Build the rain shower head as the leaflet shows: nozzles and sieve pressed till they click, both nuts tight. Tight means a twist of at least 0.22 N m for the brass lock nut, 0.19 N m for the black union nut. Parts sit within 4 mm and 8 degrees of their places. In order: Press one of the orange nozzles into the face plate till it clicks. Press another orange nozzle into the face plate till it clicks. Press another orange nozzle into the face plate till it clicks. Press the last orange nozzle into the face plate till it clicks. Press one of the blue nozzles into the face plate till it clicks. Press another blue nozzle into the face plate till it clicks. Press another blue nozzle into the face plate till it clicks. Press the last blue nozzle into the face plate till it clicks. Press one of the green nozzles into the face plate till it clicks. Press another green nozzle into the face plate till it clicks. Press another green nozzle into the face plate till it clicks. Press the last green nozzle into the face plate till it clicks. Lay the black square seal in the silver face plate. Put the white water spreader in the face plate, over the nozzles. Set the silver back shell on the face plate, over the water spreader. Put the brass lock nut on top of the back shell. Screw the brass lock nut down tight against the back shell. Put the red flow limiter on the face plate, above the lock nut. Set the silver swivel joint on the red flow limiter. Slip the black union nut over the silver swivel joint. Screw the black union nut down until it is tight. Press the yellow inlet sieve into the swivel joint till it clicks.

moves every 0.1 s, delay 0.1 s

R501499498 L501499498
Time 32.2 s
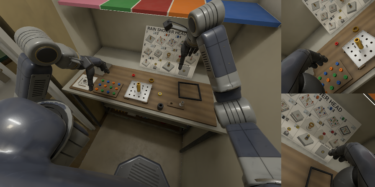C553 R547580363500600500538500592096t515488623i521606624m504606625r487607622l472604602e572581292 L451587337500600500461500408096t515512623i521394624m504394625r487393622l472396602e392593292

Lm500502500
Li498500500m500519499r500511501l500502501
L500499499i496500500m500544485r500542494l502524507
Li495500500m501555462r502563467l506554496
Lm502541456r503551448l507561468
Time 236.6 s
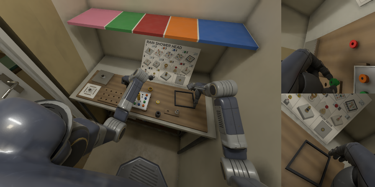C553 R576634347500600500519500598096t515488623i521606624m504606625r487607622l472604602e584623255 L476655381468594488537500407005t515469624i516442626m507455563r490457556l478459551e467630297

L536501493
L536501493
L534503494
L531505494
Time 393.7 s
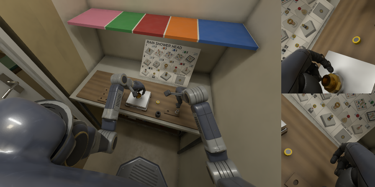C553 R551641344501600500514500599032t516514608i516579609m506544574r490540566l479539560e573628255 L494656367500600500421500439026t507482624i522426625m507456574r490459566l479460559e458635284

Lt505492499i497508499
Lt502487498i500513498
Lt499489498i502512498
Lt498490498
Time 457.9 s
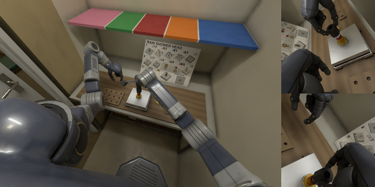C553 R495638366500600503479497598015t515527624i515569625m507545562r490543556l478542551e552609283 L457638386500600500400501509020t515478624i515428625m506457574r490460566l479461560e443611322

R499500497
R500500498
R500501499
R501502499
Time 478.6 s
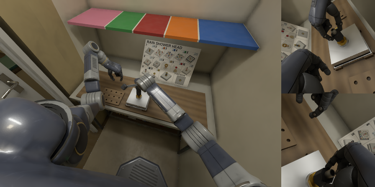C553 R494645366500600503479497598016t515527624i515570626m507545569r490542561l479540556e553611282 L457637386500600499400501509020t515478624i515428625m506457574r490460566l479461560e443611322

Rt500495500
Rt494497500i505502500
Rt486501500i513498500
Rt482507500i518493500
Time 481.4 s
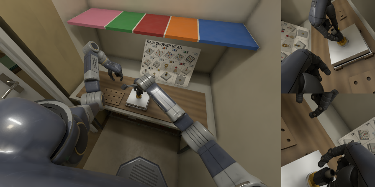C553 R494645366501600503479497598007t496532624i533563625m507545569r490542561l479540556e553611282 L457637386500600500400501509020t515478624i515428625m506457574r490460566l479461560e443611322

Rt509506500i495494499
Rt509506500
hold
Rt508507500i497494498
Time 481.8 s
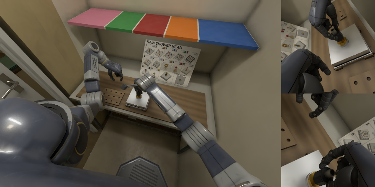C553 R494645366500600503479497598006t499532624i530561626m507545569r490542561l479540556e553611282 L457637386500600500400501509020t515478624i515428625m506457574r490460566l479461560e443611322

hold
hold
hold
Rt508507500
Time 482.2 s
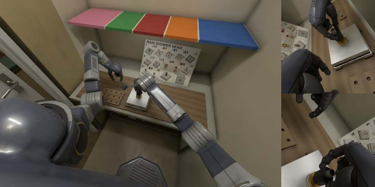C553 R494645366500600503479497598006t499532624i530562625m507545569r490542561l479540556e553611282 L457637386500600500400501509020t515478624i515428625m506457574r490460566l479461560e443611322

hold
Rt504508499i498495498
Rt499502500i501500500
Rt496499500i504504500
Rt499497500i502505500
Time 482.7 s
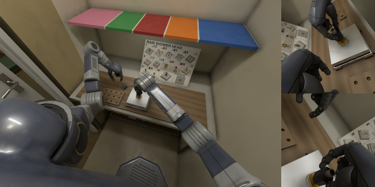C553 R494645366500600503479497598006t499532624i530562625m507545569r490542561l479540556e553611282 L457637386500600500400501509020t515478624i515428625m506457574r490460566l479461560e443611322

Rt505494499i496508500
Rt513492499i489508500
Rt516493500i485507500
Rt499501500i501499500
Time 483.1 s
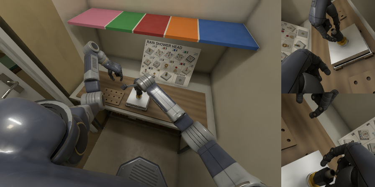C553 R494645366500600503479497598016t502526624i527570625m507545569r490542561l479540556e553611282 L457637386500600499400501509020t515478624i515428625m506457574r490460566l479461560e443611322

Rt501499500i498500500m500499503r500499501
Rt505498500i494500500m500499505r500498504l500500502
hold
Rt506507500i495498500r500499503l500499503
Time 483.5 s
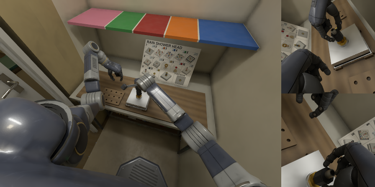C553 R494645366500600503479497598019t507524624i523572626m507544571r490541562l479540557e553611282 L457637386500600500400501509020t515478624i515428625m506457574r490460566l479461560e443611322

Rt502506500i499495500
Ri500494500
Rt501501500i500498500
Rt501506499i500495499l500500499
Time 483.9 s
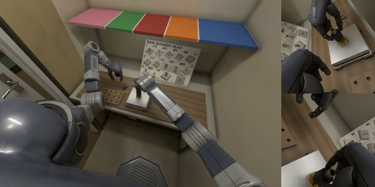C553 R494645366500600503479497598016t515526625i515570626m507544574r490540566l479539560e553611282 L457637386500600500400501509020t515478624i515428625m506457574r490460566l479461560e443611322

Rt501510497i501490497m500500497r500500497l500500497
Rl501500497
Rt501511498i501490498m500500497r500500497
Rm500500497r500500497l501501498
Rt501510498m500500497l501500498
Rm500500497r500500497l500500498
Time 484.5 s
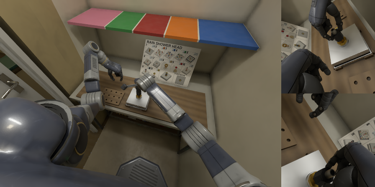C553 R494645366500600503479497598015t515527625i515569626m507544569r490540562l479540556e553611282 L457637386500600500400501509020t515478624i515428625m506457574r490460566l479461560e443611322

Rm500500497r500501497l500500498
hold
Rm500500497r500501498l500501498
hold
Rm500501498r500501498l500501498
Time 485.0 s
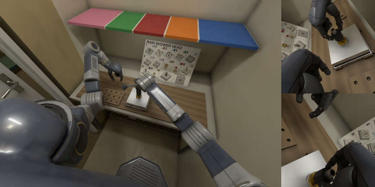C553 R494645366500600503479497598015t515527625i515569626m507544565r490540558l479541553e553611282 L457637386500600500400501509020t515478624i515428625m506457574r490460566l479461560e443611322

hold
hold
Rm500500499r500501499l500501499
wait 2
Rt501505499i501495499m500500501r500499501l500499501
Rt500496500i500504500m500500503r500499502l500499502
Rt498495500i501505500r500499503
Rt493497500i507503500m500500503r500500503l501500502
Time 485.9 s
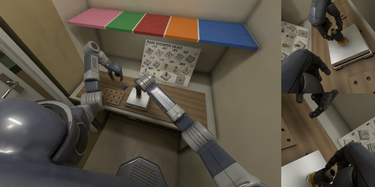C553 R494645366500600503479497598017t515526625i515570626m507545564r490541557l478541552e553611282 L457637386500600500400501509020t515478624i515428625m506457574r490460566l479461560e443611322

Rt486502500i514498500m500500502
Rt483508500i516493500m500500502r500500502l501500502
Rt488510500i512491500m500500502
Rt497510499i504491499l500499501
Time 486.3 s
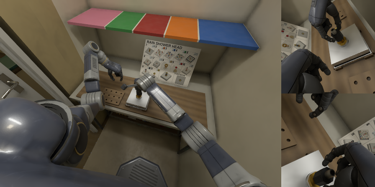C553 R494645366500600503479497598018t501525625i529571626m507545567r490541560l479541554e553611282 L457637386500600500400501509020t515478624i515428625m506457574r490460566l479461560e443611322

Rt505511500i497490499r500500501
Rt508511500i493489498m500500501l500500501
Rt509507501i494493499l500500501
Rt510506500i495495498r500500501
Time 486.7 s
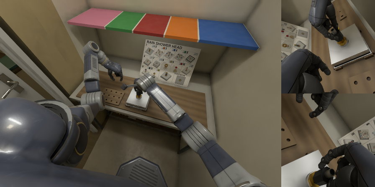C553 R494645366500600503479497598004t497533625i531561625m507545569r490541561l478540555e553611282 L457637386500600500400501509020t515478624i515428625m506457574r490460566l479461560e443611322

Rt511506500i495495498m500500501
Rt512506499i494496498
Rt512506498i492496497
Rt513506498i491495498
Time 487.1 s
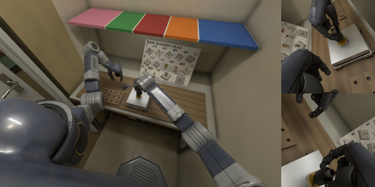C553 R494645366500600503479497598008t501531625i528564626m507544570r490541562l478540556e553611282 L457637386500600499400501509020t515478624i515428625m506457574r490460566l479461560e443611322

Rt513508498i492494498
Rt512509497i493492498
Rt510510497
Rt505499500i497501500
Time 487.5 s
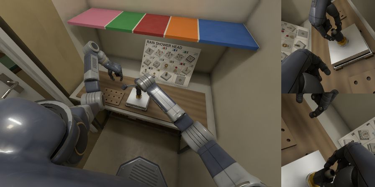C553 R494645366500600503479497598015t511527625i517569626m507545570r490541562l478540556e553611282 L457637386500600500400501509020t515478624i515428625m506457574r490460566l479461560e443611322

Rt503496500i499504500
Rt501495500i499505500
Rt496497500i504503500
Rt487501500i511499500
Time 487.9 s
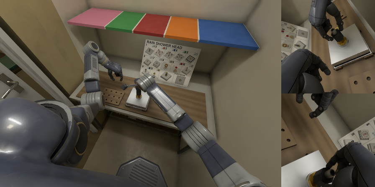C553 R494645366500600503479497598020t516524625i514573626m507545570r490541562l478540556e553611282 L457637386500600500400501509020t515478624i515428625m506457574r490460566l479461560e443611322

Rt482506500i517494500
Rt483509499i516491500
Rt492510499i508491499
Rt501510500i499490499
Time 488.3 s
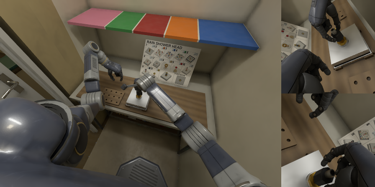C553 R494645366500600503479497598017t501525625i528570626m507545570r490541562l478540556e553611282 L457637386500600499400501509020t515478624i515428625m506457574r490460566l479461560e443611322

Rt508511500i494490498
Rt510508500i494492498
Rt509507500i495494498
Rt510506500i495494498
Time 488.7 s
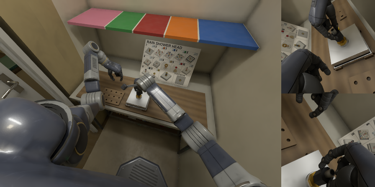C553 R494645366500600503479497598005t498533625i531562626m507545570r490541562l478540556e553611282 L457637386500600500400501509020t515478624i515428625m506457574r490460566l479461560e443611322

Rt511505500i494495498
Rt512505499i492495498
Rt513506498i491495497
Rt514507498i492494498
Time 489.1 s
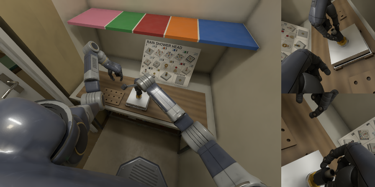C553 R494645366500600503479497598010t502530625i527565626m507545570r490541562l478540556e553611282 L457637386500600500400501509020t515478624i515428625m506457574r490460566l479461560e443611322

Rt513509498i493492498
Rt512510497i495491498
Rt507500500i496500500
Rt504498500i498502500
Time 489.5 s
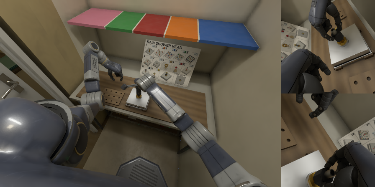C553 R494645366500600503479497598015t513527625i516570626m507545570r490541562l478540556e553611282 L457637386500600500400501509020t515478624i515428625m506457574r490460566l479461560e443611322

Rt502496500i499504500
Rt498496499i501503499
R501500499t490499499i508501499
Rt483504500i515496500
